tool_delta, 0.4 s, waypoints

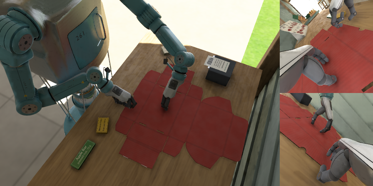R -66 892 560, 15 99 -7, 89 -17 -43, 21, tips 17 21 107, 17 69 107, 6 44 75. L 131 892 589, 0 100 0, 44 0 90, 52, tips 16 -15 124, 21 -80 125, 4 -83 125. Base. Camera 1689, 0 81 58, 100 0 0

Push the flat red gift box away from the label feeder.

R500498515501500500485t501513497i502488495m500500497 L502502509500500500507t500504500i501497501m500500500 B500500500
